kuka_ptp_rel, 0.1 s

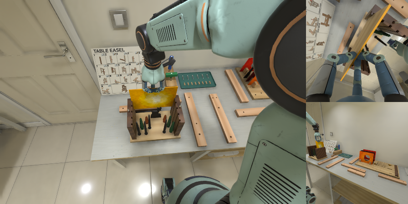R joints -31 15 104 -6 55 -152, 407 229 281, 5 -1 -100, -99 -11 -4, 0, tips 0 -10 144, 6 5 142, -5 5 143. Torso joints 302. Base. Camera 40 213 742, 54 3 -84, 5 -100 0

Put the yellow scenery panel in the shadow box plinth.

PTP_REL {A1 0.01, A2 0.19, A3 0.25, A4 -0.03, A5 -0.44, A6 0.04}
GRIP(0.0)
